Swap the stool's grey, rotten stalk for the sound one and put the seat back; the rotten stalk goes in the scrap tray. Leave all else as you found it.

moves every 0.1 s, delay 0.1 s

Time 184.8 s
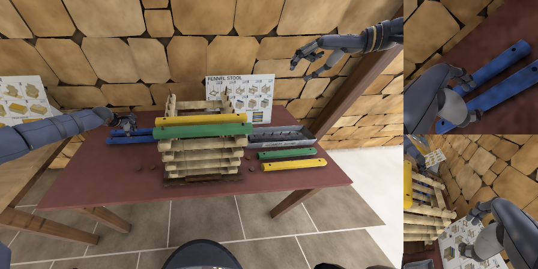C545 R582540367460589521421455541044t515518624i524576625m507576625r490540566l479539559e626542279 L405626380500600500508500400042t515482624i524425626m506425626r490460566l479461560e378554284 E499545

L500513500
L501520500
L500524500e504506504
L500520500
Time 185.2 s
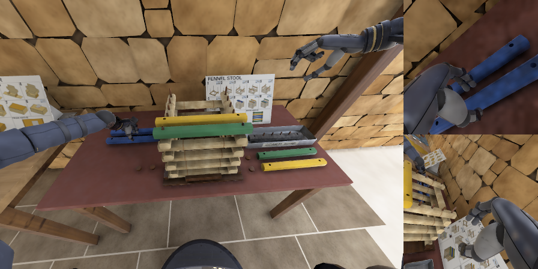C545 R582540367460589521421455541044t515518624i524576625m507576625r490540566l479539559e626542279 L405633381500600500508500400042t515482624i524425626m506425626r490460566l479461560e380557286 E499545

L500513499t500496500i500506500m501505500
L500507500t500488500i500514500m501512500
L500504500i500514500m500512500
Lt500496500i500503499m500510500
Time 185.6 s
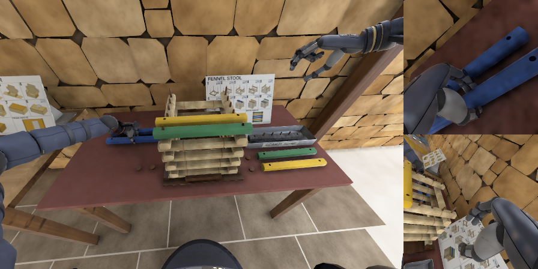C545 R582541367460589521421455541044t515518624i524576625m507576625r490540566l479539559e626542279 L405637381500600500508500400030t515477625i525433627m507432626r490460566l479461560e381558287 E499545

Lt501491498i498505498m499503498r500500499l500500499
Lt502481495i498509497m499505496r500500497l500500497
Lt502474492i498512496m499509495
Lr500500497l501500497
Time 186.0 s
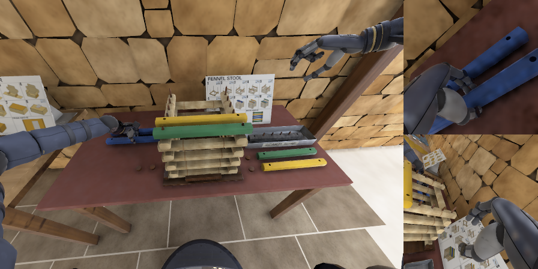C545 R582541367460589521421455541044t515518624i524576625m507576625r490540566l479539559e626542279 L405637381500600500508500400029t515476625i524433626m506433625r490460563l479460557e380559287 E499545

Lt502475493i498514496m500511496r500500497
L499498500l501500498
L499492500r500500497l500500498
L500484501
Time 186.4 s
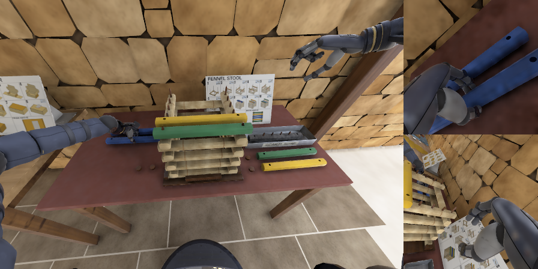C545 R582541367460589521421455541044t515518624i524576625m507576625r490540566l479539559e627542278 L405636380500600500508500400028t514476625i524433626m506433625r491460560l479460555e380558286 E499545

L500478501r500500497l500500498
L500481501
L500488500r499499498l500499498
L500494500
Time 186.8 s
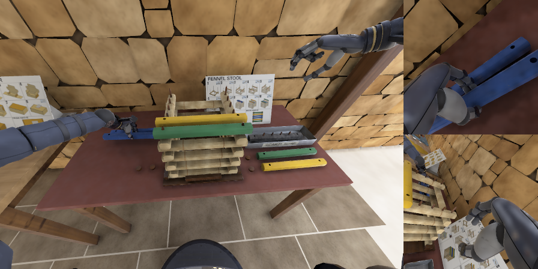C545 R582541367460589521421455541044t515518624i524576625m507576625r490540566l479539559e626542279 L405628381500600500508500400028t514476625i524433626m506433625r491460558l479460553e379555285 E499545

hold
Lt503476493r500498499l500499499
hold
L500500500
L500493500
L500484501
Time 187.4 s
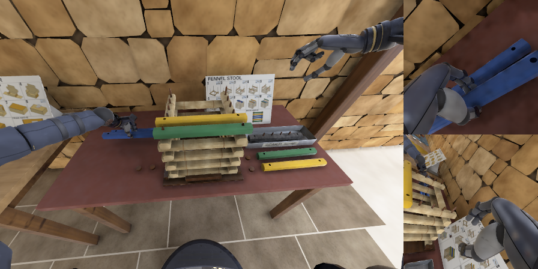C545 R582541367460589521421455541044t515518624i524576625m507576625r490540566l479539559e626542279 L405627381500600500508500400028t514476624i524433626m506433625r490458556l478458551e379555284 E499545

Re500501500 L500469500e497486496
L500457500e497481496
L501448499e497479495
L501444499
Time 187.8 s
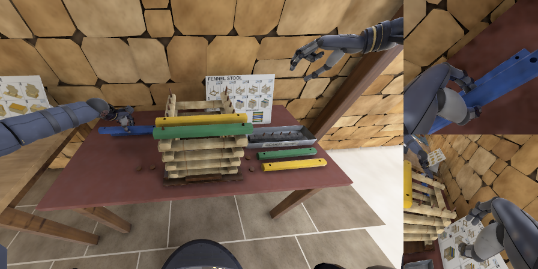C545 R582541367460589521421455541044t515518624i524576625m507576625r490540566l479539559e626542279 L405612381500600500509500400028t514476624i524433626m506433625r490458556l478458551e377547282 E499545

L501444500
L501445500
L501445500
L501446499e505479502
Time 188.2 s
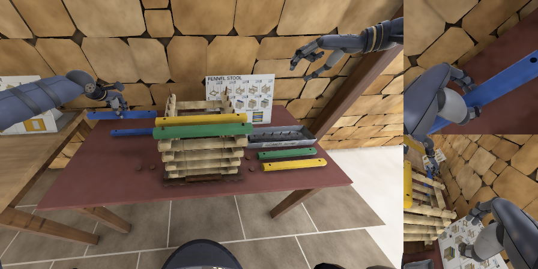C545 R582541367460589521421455541044t515518624i524576625m507576625r490540566l479539559e626542279 L406587381500600500508500400028t514476624i524433626m506433625r490458556l478458551e377540281 E499545

L506446498e506477501
L511447495e507478501
L522452491e509480504
L533460488e510481504
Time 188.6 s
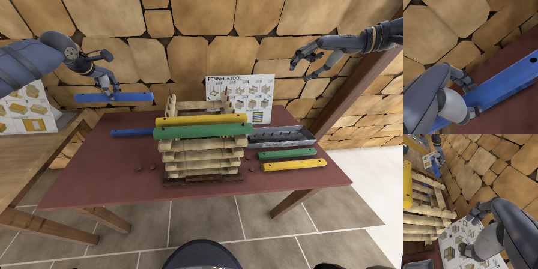C545 R582541367460589521421455541044t515518624i524576625m507576625r490540566l479539559e627542279 L409564379500600500508500400028t514476624i524433626m506433625r490458556l478458551e380531282 E499545

L542471485e510482504
L548482482e510485505
L551491482e512487507
L552497483e514489509
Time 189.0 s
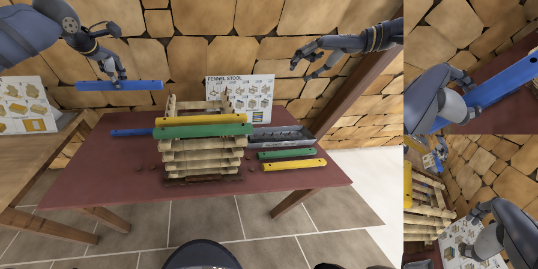C545 R582541367460589521421455541044t515518624i524576625m507576625r490540566l479539559e626542279 L428553372500600500508500400028t514476624i524433626m506433625r490458556l478458551e385524284 E499545

L553500482e516489511
L553501482e518488512
L552501481t504475492r500499499e520488513
L552501481e523488513
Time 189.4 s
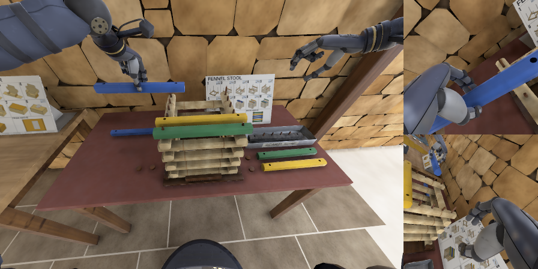C545 R582541367460589521421455541044t515518624i524576625m507576625r490540566l479539559e626542279 L451552365500600500508500400028t514476624i524433626m506433625r490458556l478458551e393519290 E499545

L552501481e527487514
L553502482e531487515
L554502483e534488515
L554503486e538489515
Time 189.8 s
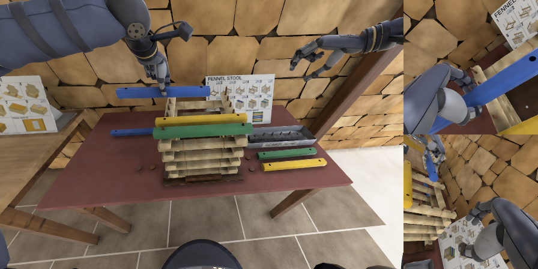C545 R582541367460589521421455541044t515518624i524576625m507576625r490540566l479539559e626542279 L474553357500600500509500400028t515476624i524433626m506433625r490457556l478458551e406513296 E499545

L552504491e540491515
L548506496e539495514
L535506499e530498510
L521504501t502476493
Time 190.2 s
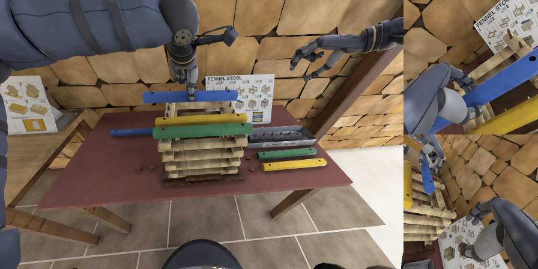C545 R582541367460589521421455541044t515518624i524576625m507576625r490540566l479539559e626542279 L495554354500600500508500400028t515476624i524433626m506433625r490457556l478458551e422511302 E499545

L509502501
hold
hold
hold
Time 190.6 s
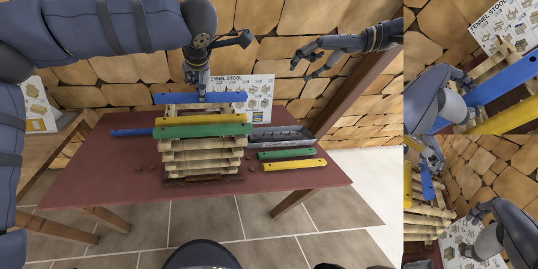C545 R582541367460589521421455541044t515518624i524576625m507576625r490540566l479539559e626542279 L499555354500600500508500400028t515476624i524433626m506433625r490457556l478458551e424511303 E499545

L499507499500500499500
L499513499500499498500
L499517499
L499518499
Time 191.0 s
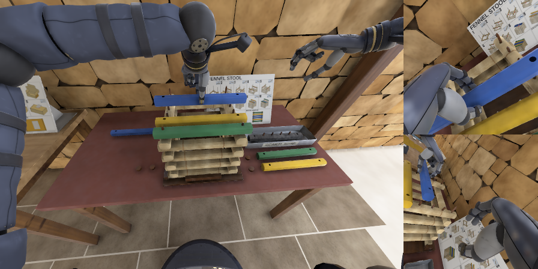C545 R582541367460589521421455541044t515518624i524576625m507576625r490540566l479539559e626542279 L499558354502600500509500400028t515476624i524433626m506433625r490457556l478458551e423513303 E499545

L500517500
L500515500
L500512500
L499509500
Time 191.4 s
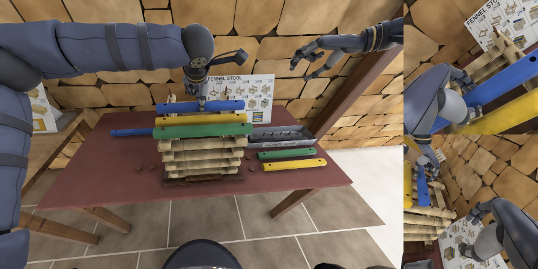C545 R582541367460589521421455541044t515518624i524576625m507576625r490540566l479539559e626542279 L499565354502600500509500400028t515476624i524433626m506433625r490457556l478458551e422516305 E499545

hold
L500502499
hold
L500501500
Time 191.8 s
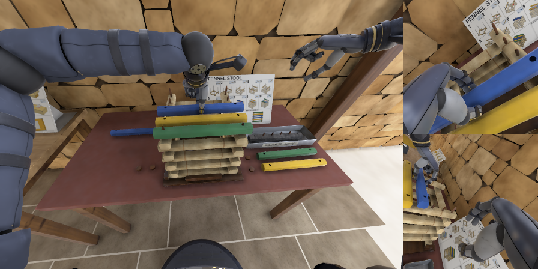C545 R582541367460589521421455541044t515518624i524576625m507576625r490540566l479539559e626542279 L499567354502600500509500400028t515476624i524433626m506433625r490457556l478458551e422516305 E499545

hold
L500504500
L500507500
L499508500
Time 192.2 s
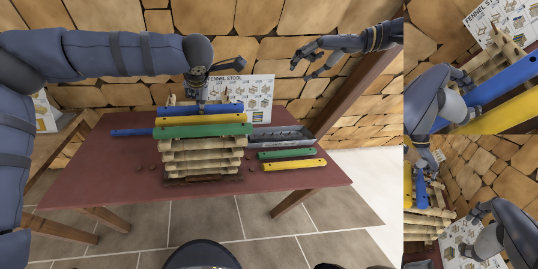C545 R582541367460589521421455541044t515518624i524576625m507576625r490540566l479539559e626542279 L499568354502600500509500400028t515476624i524433626m506433625r490457556l478458551e422517305 E499545

L499507500t501481495i499511497m499508497e499500500
L499505500t500494499i500504499m500503499e499498499
Lt500501500i500499500m500499500
L500501500t500502500i500498500m500498500
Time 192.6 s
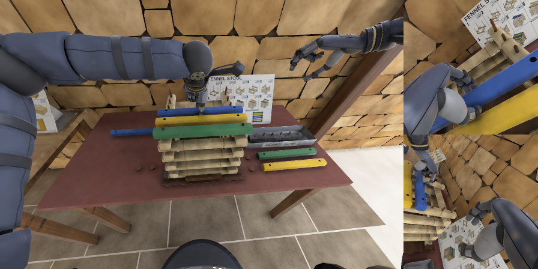C545 R582541367460589521421455541044t515518624i524576625m507576625r490540566l479539559e626542279 L499570354502600500509500400030t515477625i524432626m506432626r490457556l478458551e422517305 E499545

Lt500503500i499497500m500497500
Lt500504500i500496500m500496500
Lt500506500i500493500m500495500r500502504l500500503
Li500495500m500496500r500501503l500501503
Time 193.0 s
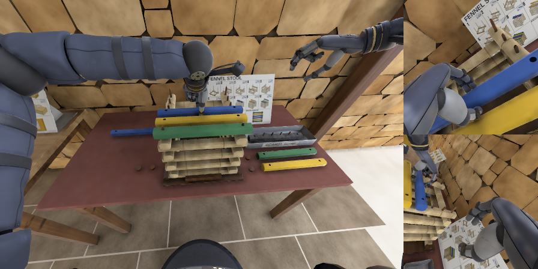C545 R582541367460589521421455541044t515518624i524576625m507576625r490540566l479539559e626542279 L499570354502600500509500400038t515480624i524427626m506427626r490458556l478459552e422517305 E499545

Lr500502506l501502506
L500500499t501505500l500501503
L500494499i500501500l500500503
L499486500i500501499r500500502l500500502
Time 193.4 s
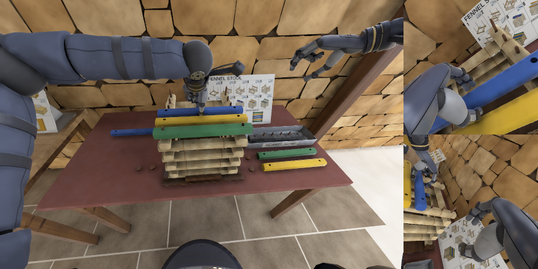C545 R582541367460589521421455541044t515518624i524576625m507576625r490540566l479539559e626542278 L499569354502600500509500400042t515482624i524424626m506425626r490460562l478460557e422517305 E499545

L494474502t500504500r500500502
L485467506t499499500r500500502
L470475513t499497500r500500502l500500501
L457490519r500500502e471502490
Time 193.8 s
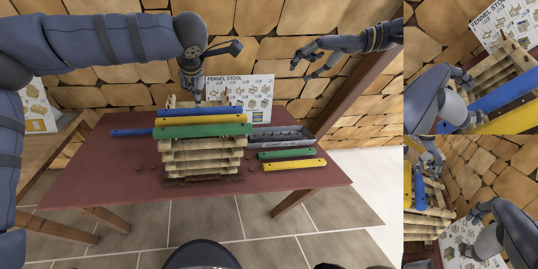C545 R582541367460589521421455541044t515518624i524576625m507576625r490540566l479539559e626542279 L492557357501600500509500400044t515484624i524425625m506425626r490460565l478460558e417514302 E499545

L451499522t500498500e467507489
L450501522l501501501e468510489
L450501522e471511490
L449500522e473511489
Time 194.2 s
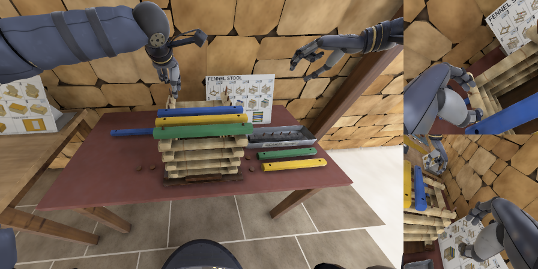C545 R582541367460589521421455541044t515518624i524576625m507576625r490540566l479539559e626542279 L471557366502600500509500400042t515482624i524425625m506425626r490460566l479461560e404518297 E499545

L449501522e476511490
L450502521500500501500e479511490
L451501522e483510492
L451501522e486510493
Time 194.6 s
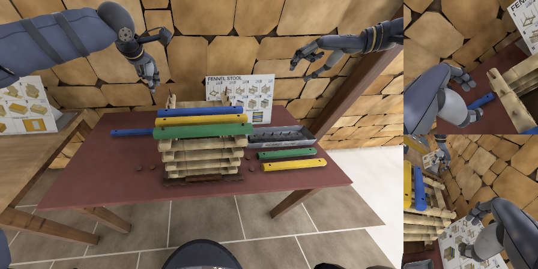C545 R582541367460589521421455541044t515518624i524576625m507576625r490540566l479539559e627542279 L449557376501600500509499400042t515482624i524425625m506425626r490460566l479461560e395522293 E499545

L451501523e488509494
L450503522e490509496
L452508522e492510497
L453514522501500501500
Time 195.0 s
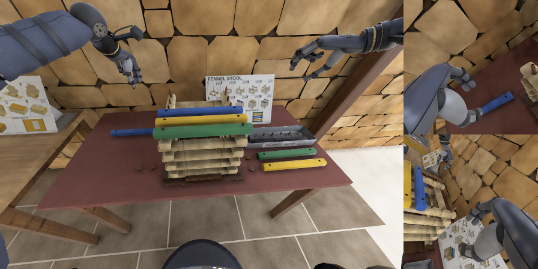C545 R582541367460589521421455541044t515518624i524576625m507576625r490540566l479539559e627542279 L427558386501600499509499400042t515482624i524425625m506425626r490460566l479461560e391526292 E499545

L456522521
L459529519
L466538515
L473545512
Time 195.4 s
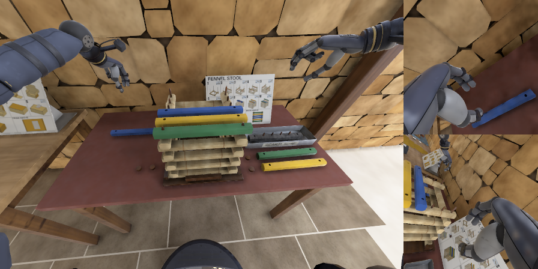C545 R582541367460589521421455541044t515518624i524576625m507576625r490540566l479539559e626542279 L410570394500600500509500400042t515482624i524425625m506425626r490460566l479461560e389534293 E499545

L481550508e495521501
L487553505e495519499
L494554502e497519502
L499555501
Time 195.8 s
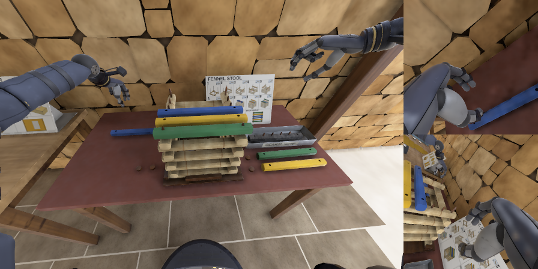C545 R582541367460589521421455541044t515518624i524576625m507576625r490540566l479539559e627542279 L403592396500600500509500400042t515482624i524425625m506425626r490460566l479461560e388543294 E499545

L501556501
L501555500
L501552500
L500547500500500500500e506518506
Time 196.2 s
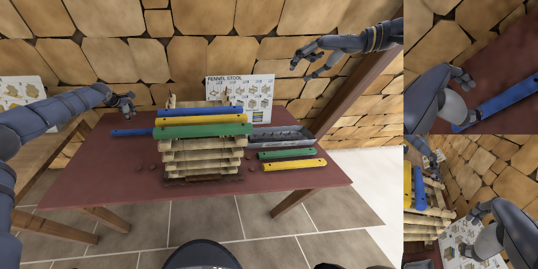C545 R582541367460589521421455541044t515518624i524576625m507576625r490540566l479539559e626542279 L404616396500600500509500400042t515482624i524425625m506425626r490460566l479461560e388554295 E499545

L500535500
L500521500
L500510500
hold
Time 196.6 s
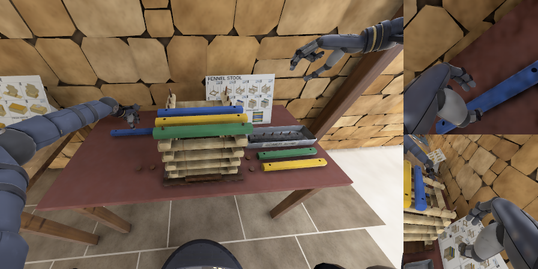C545 R582540367460589521421455541044t515518624i524576625m507576625r490540566l479539559e626542279 L404626397500600500509500400042t515482624i524425625m506425626r490460566l479461560e390558296 E499545

hold
hold
L500506500
L500512499
L500520499
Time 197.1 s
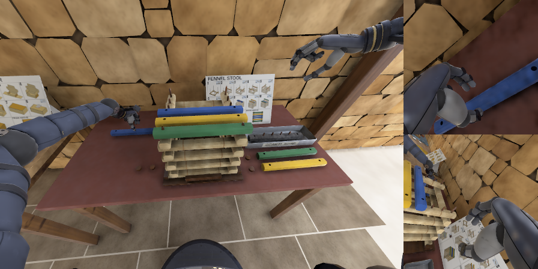C545 R582540367460589521421455541044t515518624i524576625m507576625r490540566l479539559e626542279 L404628396500600500509500400042t515482624i524425625m506425626r490460566l479461560e390559296 E499545

L500524500
L500521500
L500513500t500496500i500503500m500505500
L500506500t500488500i500511500m500513500
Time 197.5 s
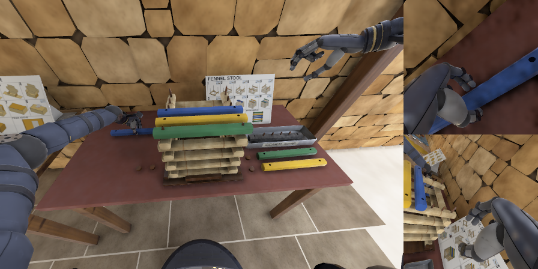C545 R582540367460589521421455541044t515518624i524576625m507576625r490540566l479539559e626542279 L404636396500600500509500400040t515481624i524426625m506426626r490460566l479461560e392563297 E499545

L500504500i500511500m500513500
Li500511500m500500499
Lt501494499i500500499m500503498
Lt501485496i499504498m500507497r500500497l500500498
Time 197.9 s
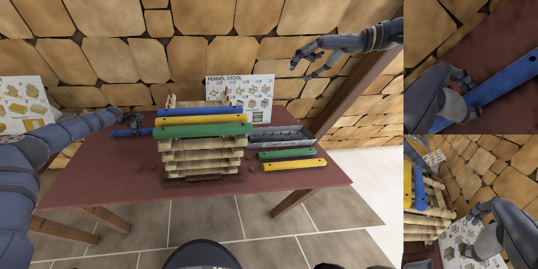C545 R582540367460589521421455541044t515518624i524576625m507576625r490540566l479539559e626542279 L404637397500600500509500400030t515477625i524432626m506431626r490460566l479461560e392563297 E499545

Lt502477493i498508497m499512496
L500502499t502476493i498510498r500500497l501500497
L500501500t502476493i499512497m499513496r500500497
L499497500i499512497m500514495l501499497
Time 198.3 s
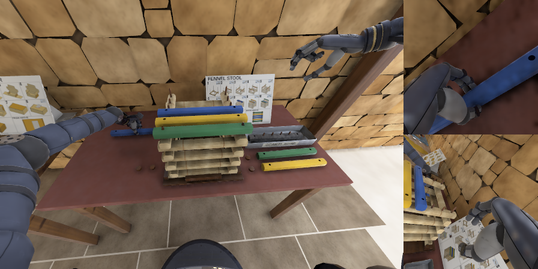C545 R582540367460589521421455541044t515518624i524576625m507576625r490540566l479539559e626542279 L404637396500600500509500400028t515475624i524432625m506432626r491460562l479461557e392563297 E499545

L500492500r500500497
L500483501r500500497l500500498
L501478500l500500498e496485498
L500480500r499499497l500500498
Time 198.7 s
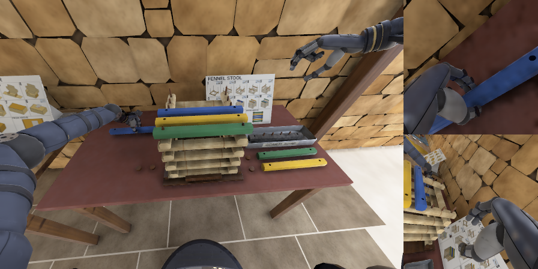C545 R582541367460589521421455541044t515518624i524576625m507576625r490540566l479539559e626542279 L404631396500600500509500400028t515476625i524432625m507432626r491460559l479461554e391560297 E499545

L500488500
L499495500t503476493l500499498
hold
Lr500499499l500499499
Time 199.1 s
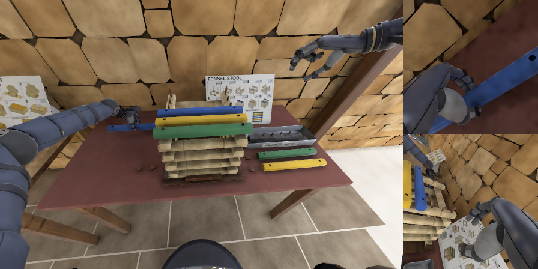C545 R582541367460589521421455541044t515518624i524576625m507576625r490540566l479539559e627542279 L404627396500600500509500400028t515476625i524432625m507432626r490459557l479459552e390558296 E499545

hold
L501500500
L500494500m499513496r500498499l500499500
L500484500
L500469500
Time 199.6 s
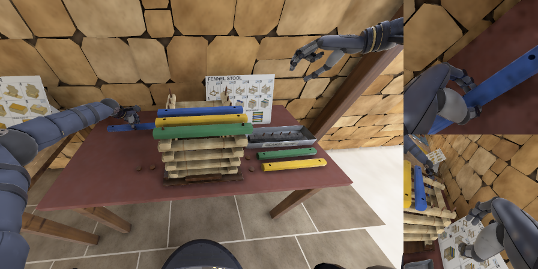C545 R582541367460589521421455541044t515518624i524576625m507576625r490540566l479539559e627542278 L404625397500600500509500400028t515476625i524432625m507432626r490457556l478458551e390557296 E499545

L501456499
L500447499
L499445499e497475496
L500445500e500476498
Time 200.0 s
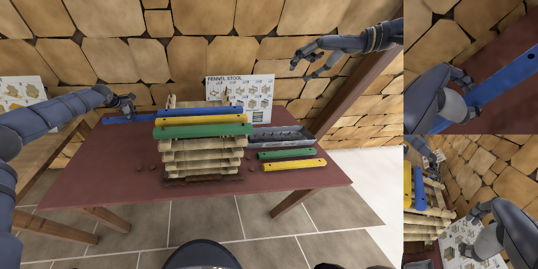C545 R582541367460589521421455541044t515518624i524576625m507576625r490540566l479539559e626542279 L404606396500600500509500400028t515476625i524432625m507432626r490457556l478458551e387548294 E499545

L500445501e503478500
L500444501e505477500
L501444500e507476501
L506446498e508478501
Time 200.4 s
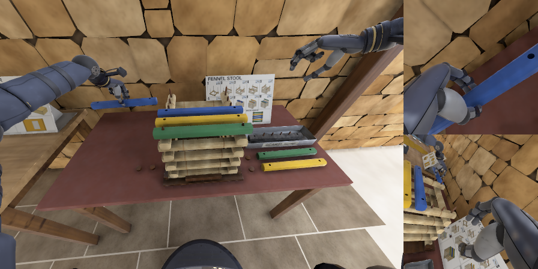C545 R582541367460589521421455541044t515518624i524576625m507576625r490540566l479539559e626542279 L404581397500600500509500400028t515476625i524432625m507432626r490457556l478458551e389538294 E499545

L513448495e509477501
L524453491e508477499
L534460487e507479498
L543472483e505482497
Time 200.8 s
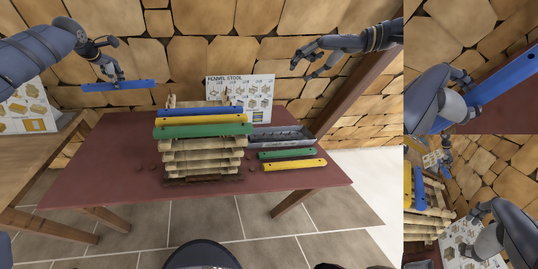C545 R582541367460589521421455541044t515518624i524576625m507576625r490540566l479539559e627542279 L411559394500600500509500400028t515476625i524432625m507432626r490457556l478458551e392528294 E499545

L548483480
L551493479
L552498478
L553501478e510490503
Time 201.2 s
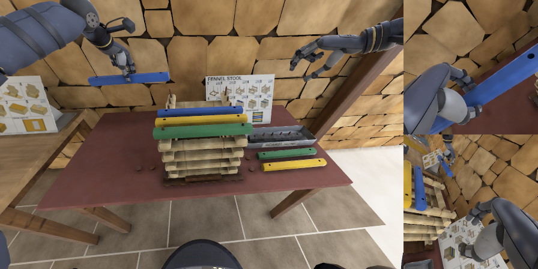C545 R582541367460589521421455541044t515518624i524576625m507576625r490540566l479539559e626542279 L432553385500600500509500400028t516476625i524432625m507432626r490457556l478458551e394524293 E499545

L552501479e513488504
L552500479e516489506
L553500479e519489508
L553500479e523489509
